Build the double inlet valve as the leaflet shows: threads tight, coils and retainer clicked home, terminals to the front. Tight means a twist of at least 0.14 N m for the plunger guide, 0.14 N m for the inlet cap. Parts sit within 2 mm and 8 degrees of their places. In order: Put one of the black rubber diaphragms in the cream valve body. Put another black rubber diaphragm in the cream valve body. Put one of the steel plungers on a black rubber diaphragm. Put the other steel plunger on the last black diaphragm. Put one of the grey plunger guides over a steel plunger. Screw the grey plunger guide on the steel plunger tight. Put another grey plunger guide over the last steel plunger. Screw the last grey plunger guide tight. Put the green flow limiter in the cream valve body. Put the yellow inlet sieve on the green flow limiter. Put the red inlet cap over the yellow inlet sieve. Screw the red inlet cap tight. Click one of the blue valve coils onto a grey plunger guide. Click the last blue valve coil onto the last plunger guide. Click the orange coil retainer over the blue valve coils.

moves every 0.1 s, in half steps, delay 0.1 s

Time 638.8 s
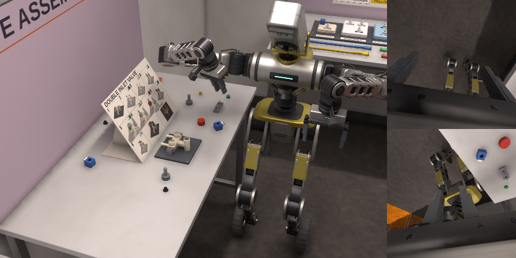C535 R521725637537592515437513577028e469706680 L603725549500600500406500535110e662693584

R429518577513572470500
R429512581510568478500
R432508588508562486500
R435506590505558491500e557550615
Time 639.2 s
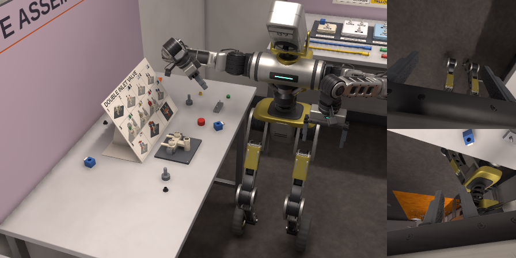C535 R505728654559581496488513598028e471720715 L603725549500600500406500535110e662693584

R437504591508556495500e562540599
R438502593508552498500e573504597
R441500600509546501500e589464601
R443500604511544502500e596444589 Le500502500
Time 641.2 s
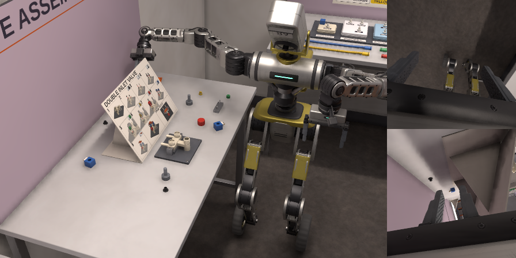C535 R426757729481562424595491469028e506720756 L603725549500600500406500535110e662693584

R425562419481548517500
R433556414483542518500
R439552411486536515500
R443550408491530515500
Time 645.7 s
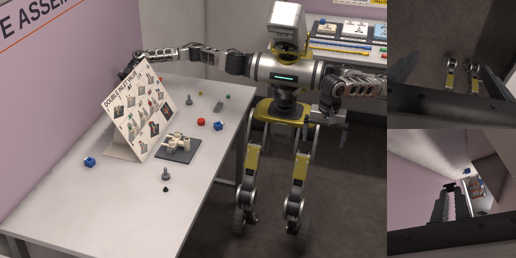C535 R412763709470547417592491462012e500734751 L603725549500600500406500535110e662693584

R571444577516472489500
R579440570518468490500
R585440560520462493500
R596440543523456497500
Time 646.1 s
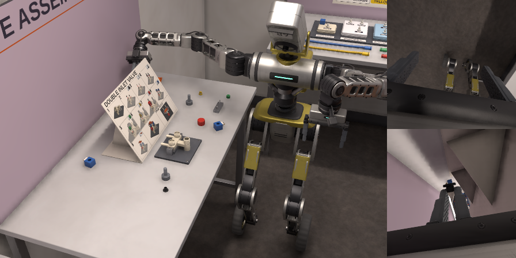C535 R427752723490559420597489479012e503725754 L603725549500600500406500535110e662693584

R603440522523448500500
R608444494523440504500
R604450469518436508500
R595458445512436512500
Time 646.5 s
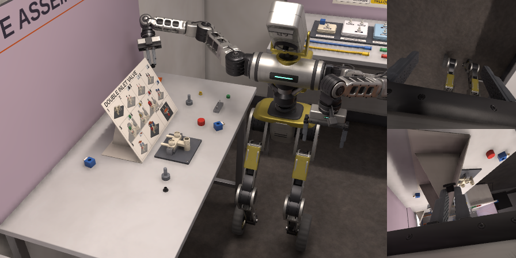C535 R449739726518572433598492518012e509713757 L603725549500600500406500535110e662693584

R586468425505438512500
R577476413500442512500
R571480407497446510500
R564486403493450508500
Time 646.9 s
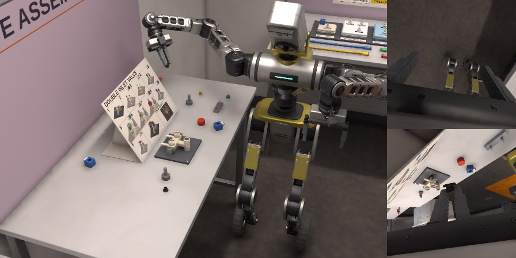C535 R467732709537577449581500558012e513710758 L603725549500600500406500535110e662693584

R560490398491454504500
R558494395490458501500
R554496393490460501500
R552500392491464499500
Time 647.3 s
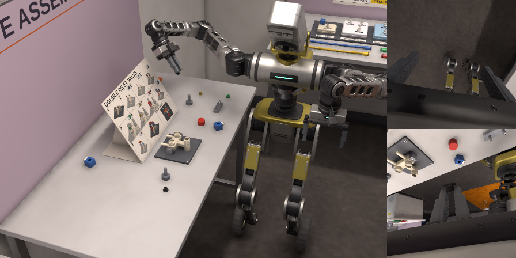C535 R482730685552576461553507584012e503711753 L603725549500600500406500535110e662693584

R552506392491466495500
R556508394492470493500
R559508393492472493500
R562510395493476491500
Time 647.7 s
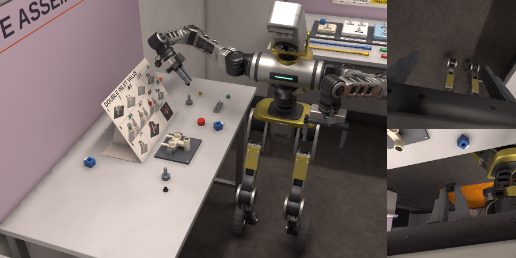C535 R492731665562573470535509593012e492712745 L603725549500600500406500535110e662693584

R566512397494478490500
R570516402498482487500
R577518406501484487500
R581518413501488487500
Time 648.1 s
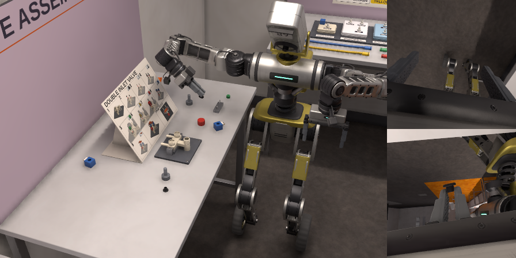C535 R509735641572567482518508598012e474717721 L603725549500600500406500535110e662693584

R584518417501490487500
R588518422502492485500
R593520425504494486500e480530396
R597522427504494486500e488526398
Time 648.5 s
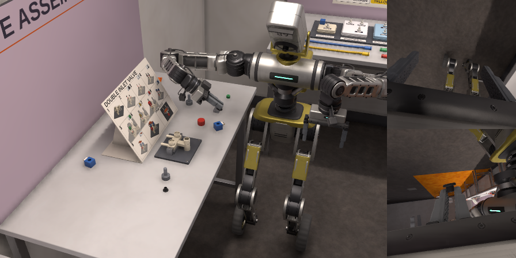C535 R526738627579560488512504599012e468723705 L603725549500600500406500535110e662693584

R596524429503496488500
R594526428503498488500
R592528427503498488500
R590530423503498488500
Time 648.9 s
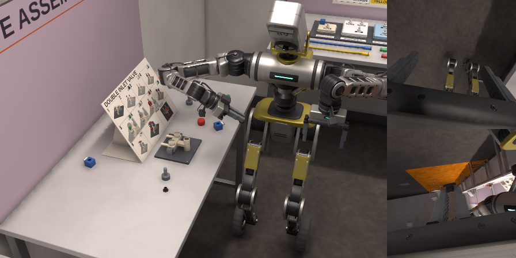C535 R546744612585553493508500600012e468729682 L603725549500600500406500535110e662693584

R586534418500500488500
R577540413499504490500
R566542411501506491500e543528419
R548542419499508495500
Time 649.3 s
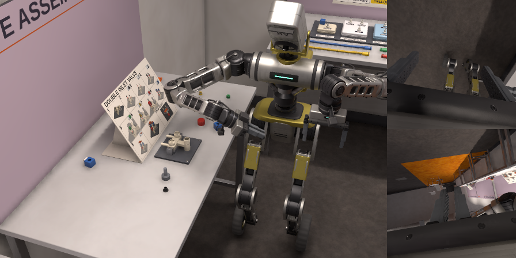C535 R563752594589546494508499600012e475738660 L603725549500600500406500535110e662693584

R530538429497510498500
R516528449498508499500
R508518467498506499500
hold
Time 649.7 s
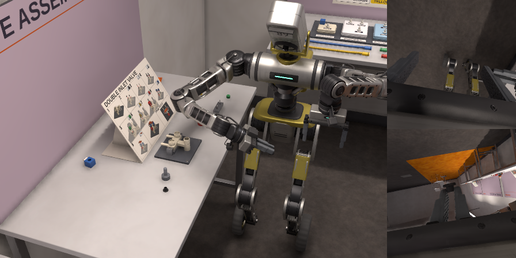C535 R569759580589544488513500599012e483742649 L603725549500600500406500535110e662693584

R502502497500502500500
hold
hold
R500500500
B506500501
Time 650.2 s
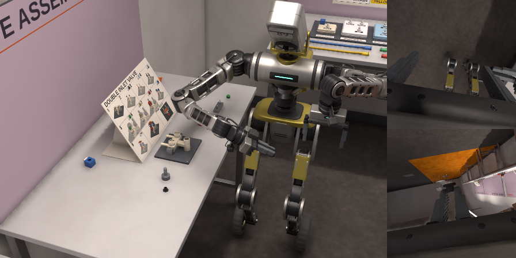C535 R570759580589544487514500599012e483742648 L603725549500600500406500535110e662693584

B516500503
B528500505
B539500507
B548500509
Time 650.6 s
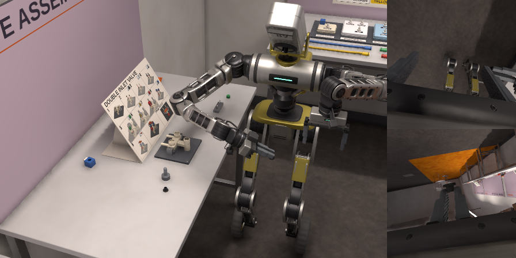C535 R568759574589544488514500599012e481742641 L602725543500600500406500534110e661693579

B555501511
B561501512
B564501512
B565501512
